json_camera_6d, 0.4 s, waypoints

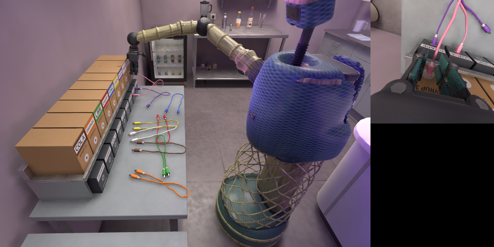R -380 -387 1474, -14 79 60, 1 61 -79, 28. Base. Camera 1637, 1 -79 -61
{"arm": {"position": [-0.380, -0.387, 1.474], "rotation": [0.990, 0.103, 0.097, 0.014, 0.610, -0.792], "gripper": 0.028}, "base": [0.000, 0.000, 0.000]}

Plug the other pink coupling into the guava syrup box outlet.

{"arm": {"position": [-0.381, -0.386, 1.471], "rotation": [0.990, 0.103, 0.097, 0.014, 0.610, -0.792], "gripper": 0.028}, "base": [0.000, 0.000, 0.000]}
